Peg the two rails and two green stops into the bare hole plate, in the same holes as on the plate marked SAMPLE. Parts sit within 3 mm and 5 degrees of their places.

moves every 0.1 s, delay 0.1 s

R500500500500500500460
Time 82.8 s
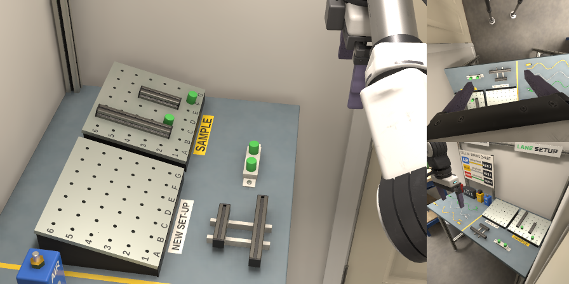C540 R551635441501600500496500400110e556612359

R498503500500500500460
R496509500500499500460
R493517501500495500500
R489525501500490500460
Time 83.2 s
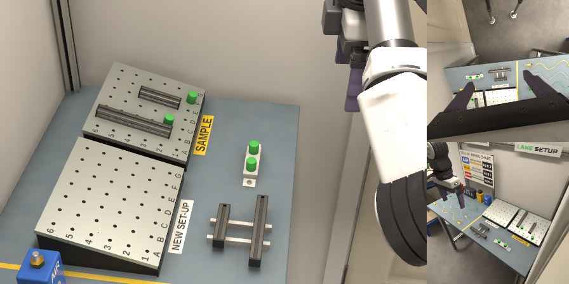C540 R549639441501600500500500400092e555614358

R487529500500486500460
R488528500500483500465
R488527500500482500500e497509495
R488527500500482500500e492516497
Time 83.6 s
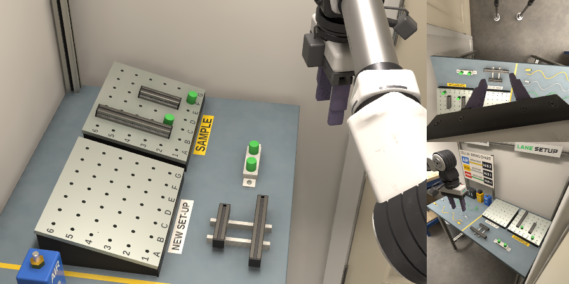C540 R544651441501600500523499403042e555617355

R488527501500482501500e493514497
R488527501500482501500e498507496
R488527501501482500500
R488527500501482500500e498507497
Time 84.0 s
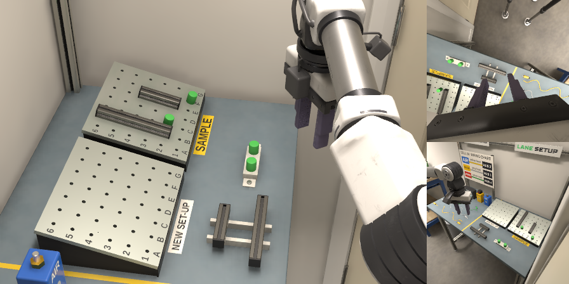C540 R539663441501600500549500413042e553621354

R487527500500482501500e491517498
R488527500500482501500e491518499
R488527500500482500500
R488526500500482500500
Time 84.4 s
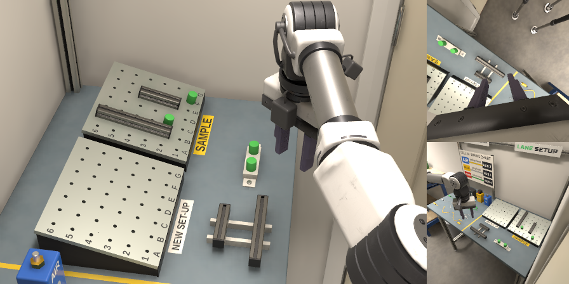C540 R534676441501600500571500429042e550627353

R488526501500482500500
R488527501500482501500
R488527500501482501500
R488527500501482500500
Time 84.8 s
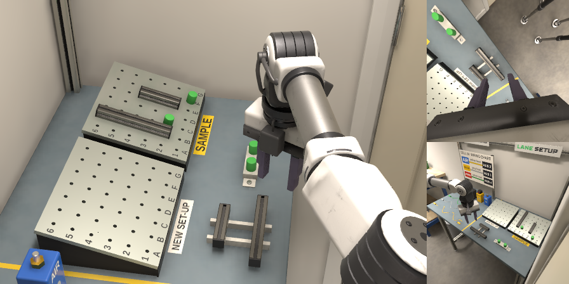C540 R528687442500600500587500451042e549629354

R489527500500482500500
R490528501500482500500
R491529501500483501500
R492531500500485501500
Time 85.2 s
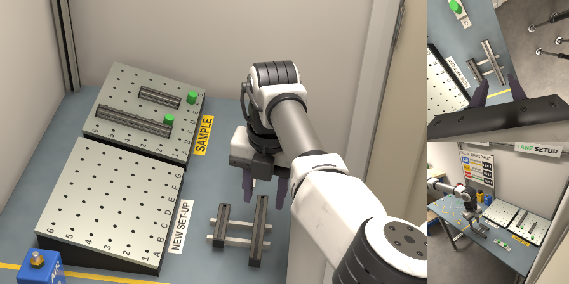C540 R524700442500600500597500477042e547633355

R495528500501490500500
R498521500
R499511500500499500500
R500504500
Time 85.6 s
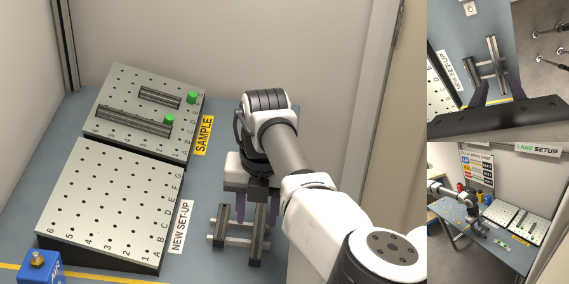C540 R523709442500600500599500486042e545636355

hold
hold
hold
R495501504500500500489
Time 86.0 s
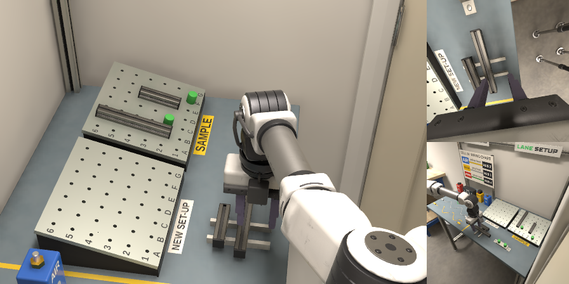C540 R523709442500600500599500486042e545637355

R491502509
R489503511500501500500
R490503510
R494502507
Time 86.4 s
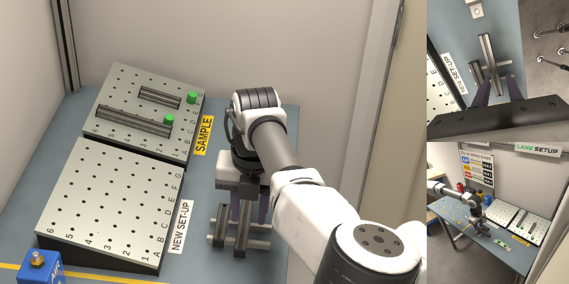C540 R519711446501600500599499485031e542638360

hold
R499500500
hold
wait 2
R500503500
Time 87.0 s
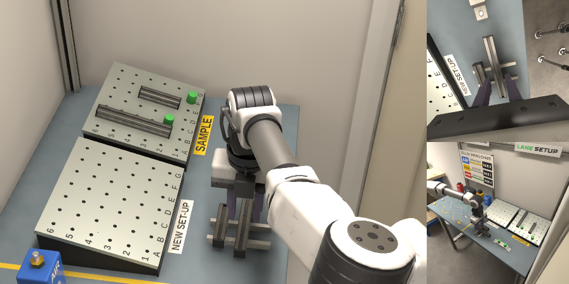C540 R518711446500600500599500485031e542638360

R500507500
R500512500500500499500
R500515500
R499513500
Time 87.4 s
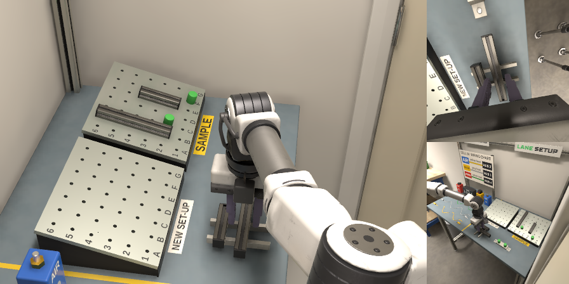C540 R518715446501600500599499485031e541641361

R500509500
R500504500
hold
hold
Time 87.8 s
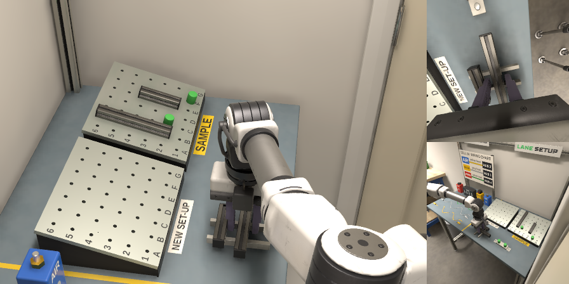C540 R518718446501600500599499485031e541642361

R500500500500500500469
hold
hold
hold
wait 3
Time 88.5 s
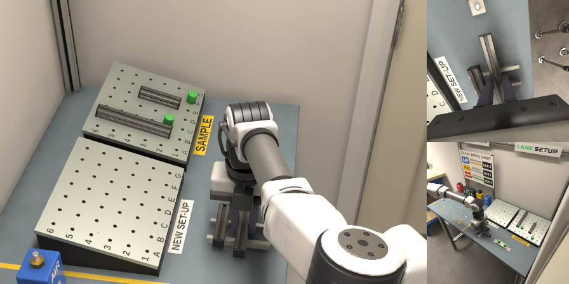C540 R518718446501600500599499485019e541642361

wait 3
R500494500
R499486500500501500500
R495477499499505501500
R491472499499510502500
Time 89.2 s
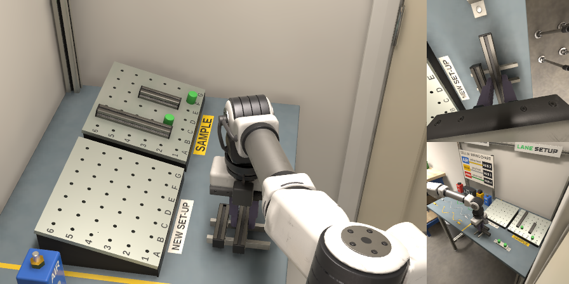C540 R517712446500600499598499482019e541639361

R486474499499514502500
R482480498498517502500
R479486498497518502500
R477489498498518503500
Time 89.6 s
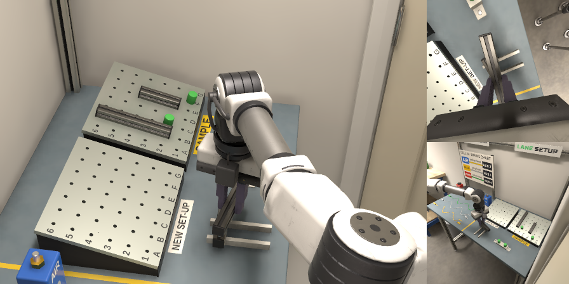C540 R509703445497600497591501459019e542636362

R476490498498518503500
R475492498498518503500
R475494498498518503500
R475495498498518503500
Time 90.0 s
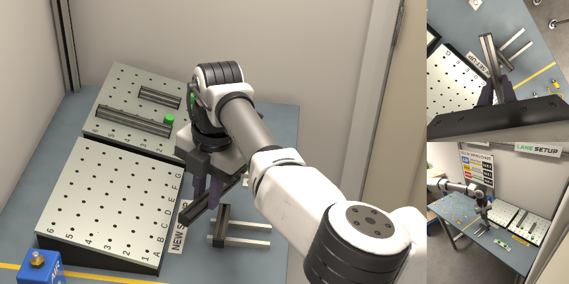C540 R499700444492600496576503436019e541636365

R474496497498518503500
R474497498498518503500
R474498498498518503500
R475498498498518503500
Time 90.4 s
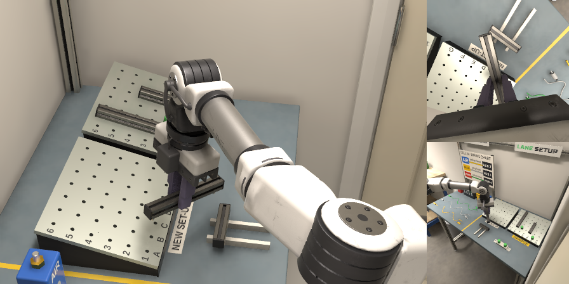C540 R487699443487599496556504417019e539638367

R474498498499517503500
R474498498499517503500
R474498498498518503500
R475497498498518504500
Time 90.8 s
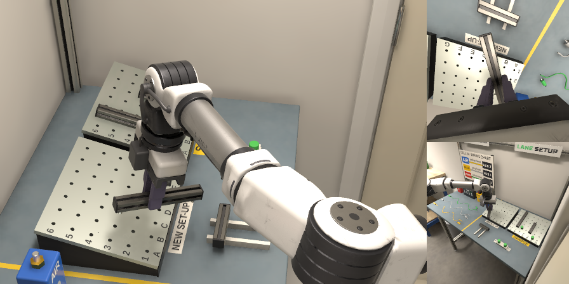C540 R476698442483598498532504405019e538639369

R475498498498518503500
R474498498498518503500
R474498499498518503500
R474498499498518503500
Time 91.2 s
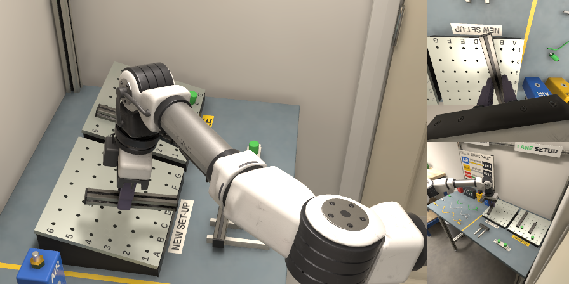C540 R465697442478598501504502400019e536641373

R474502499499515503500
R475507499499512503500
R482510499499507502500
R491510500
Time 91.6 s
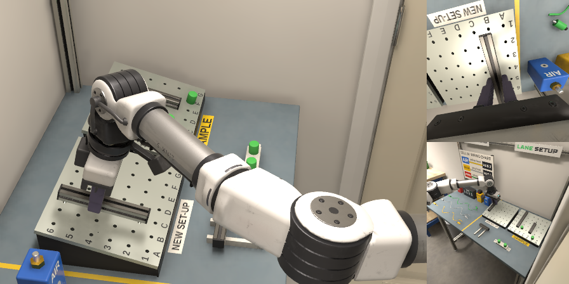C540 R455700441476597503486500401019e535645377

hold
R500501500
hold
hold
R500500500
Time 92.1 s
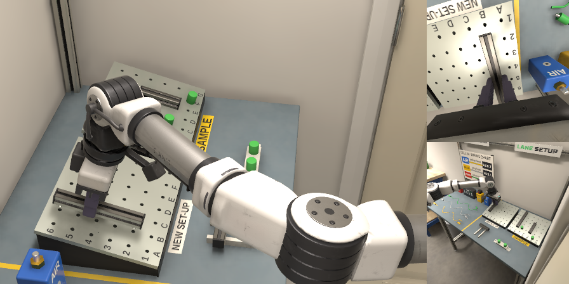C540 R454701441475597503486500401019e534646377

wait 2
R499503500
R498506501
R498507501
R499506500
R499507500
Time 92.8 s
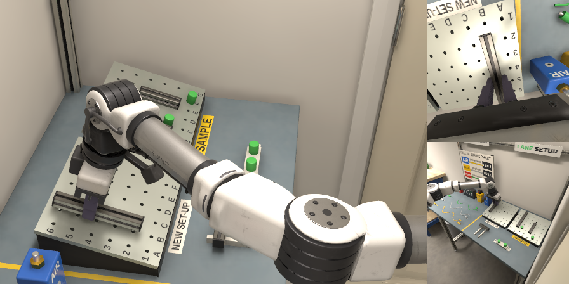C540 R453704441475597503486500401019e534647378

R498508500500501500500
R498507500
R498505500
hold
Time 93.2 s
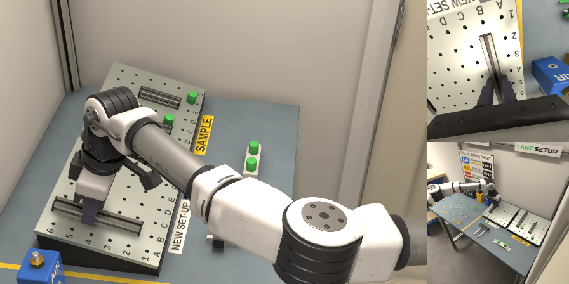C540 R453707441476597503485500401019e534649378

hold
R499503500500500500513
hold
hold
hold
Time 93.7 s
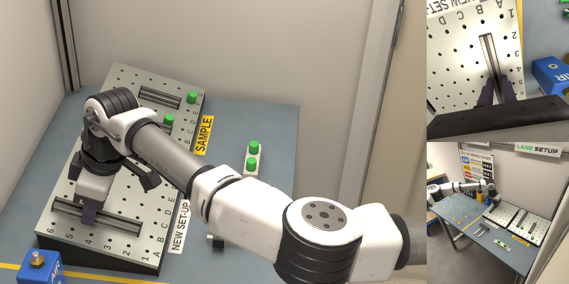C540 R453707441475597503486500401020e534649378

hold
hold
hold
hold
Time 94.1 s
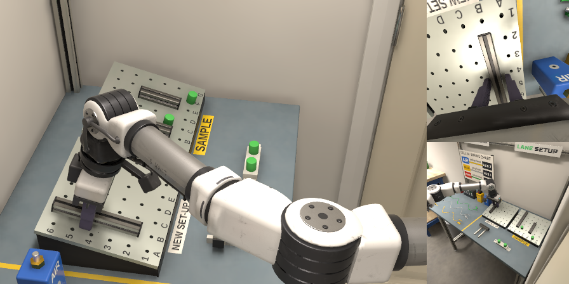C540 R452707441476597503485500401032e533649378

hold
R502493500500500500510
R506486500500499500500
R513482500500493499500
R520483500501487498500
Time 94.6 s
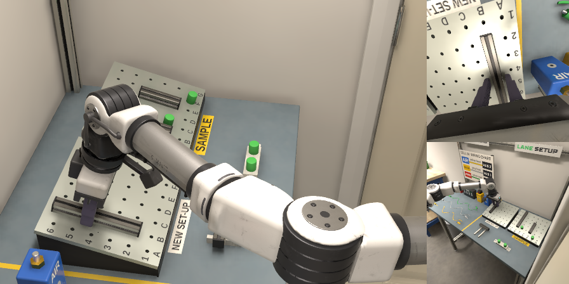C540 R454703441476597503487500401036e534646377

R523488501502484497500
R524494501502482497500
R523498502502481497500
R523500502502481497500
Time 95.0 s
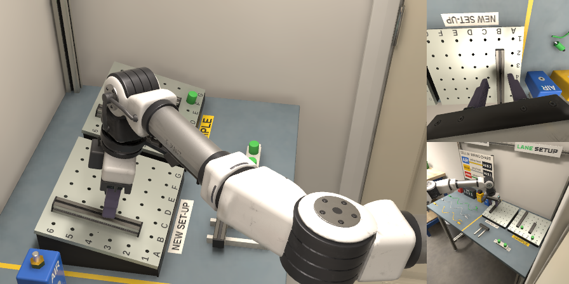C540 R464699442478598500513502401042e536642373

R523501502502481497500
R523501502502481497500
R523502502502481497500
R523502502502481497500
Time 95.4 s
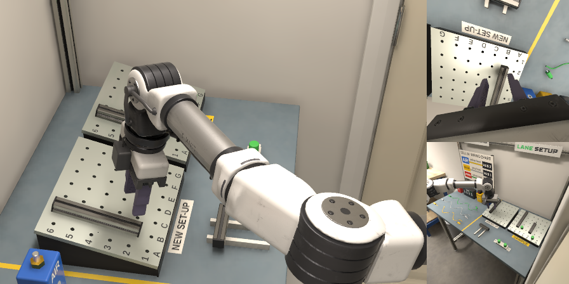C540 R474699443483598497541504409042e537640371

R523502502503481496500
R523502502503481496500
R523502502502481497500
R523502503502481497500
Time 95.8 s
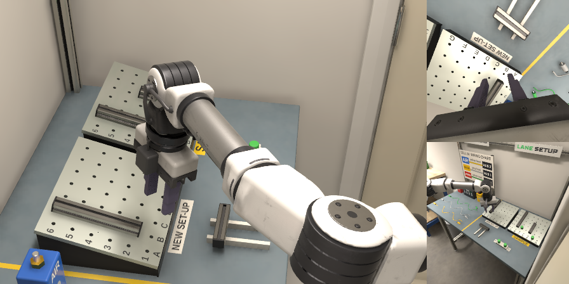C540 R484700444489599496565505424042e538639369

R523502503502481497500
R523502503502481497500
R523503502502481497500
R523504502502481497500
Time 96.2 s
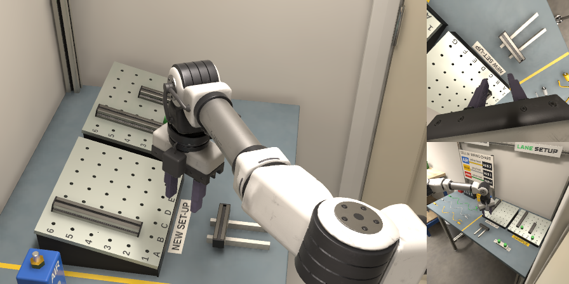C540 R494701445493600496584504447042e539638366

R522506503502481497500
R522508503502481497500
R520512503502482497500
R517516502502484497500
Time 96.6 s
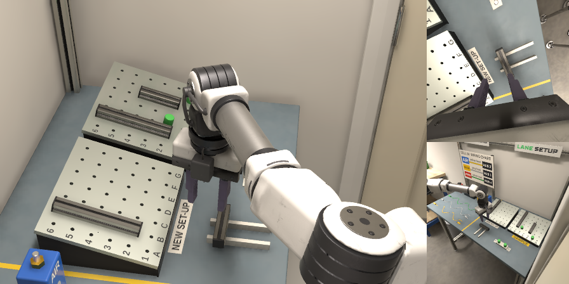C540 R504704446498600498596501473042e540638364

R511518501502490498500
R505516501501495499500
R501509501
R500503500
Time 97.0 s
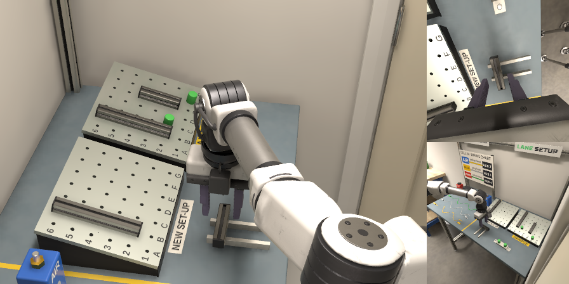C540 R508711447501600500599499486042e540640363

hold
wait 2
R500503500
R500507500
R500513500
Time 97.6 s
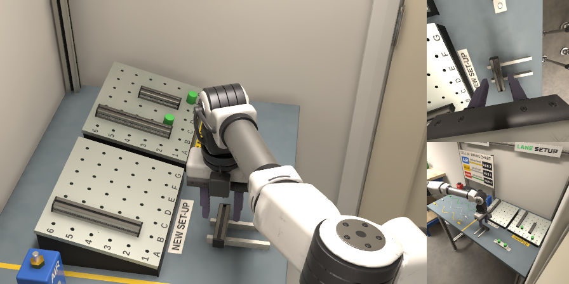C540 R508712447501600500599499486042e540641363

R500516500500501500490
R500514500
R500509500
R500504500
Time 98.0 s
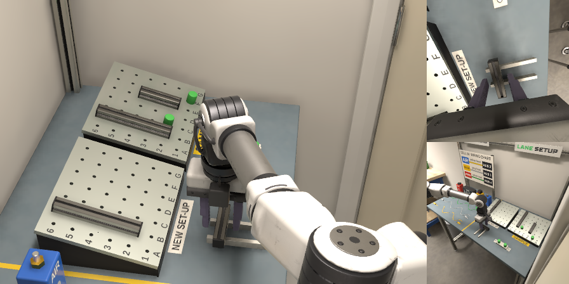C540 R508718447501600500599499485042e539644364

hold
R500500500
R500500500500500500468
hold
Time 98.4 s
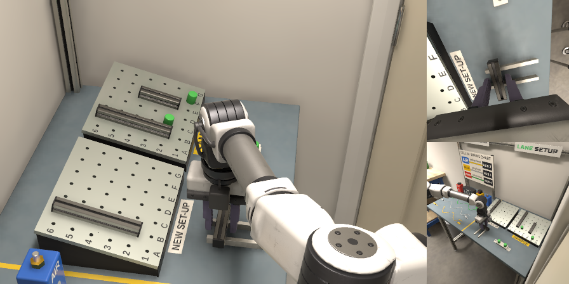C540 R508718447501600500599499485025e539644364

hold
hold
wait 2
R500493500
R500485500500501500500
